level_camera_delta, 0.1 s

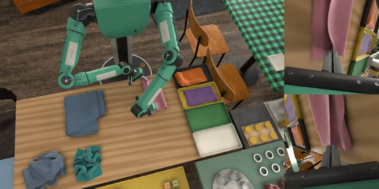R 67 1250 681, 72 69 -3, -69 70 -17, 2. L 141 1260 468, 62 69 37, 69 -71 17, 2. Base. Camera 1293, 3 91 41, 100 -3 0

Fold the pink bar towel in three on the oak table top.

R494500498500500500501 L495501499500500500501 B500500500
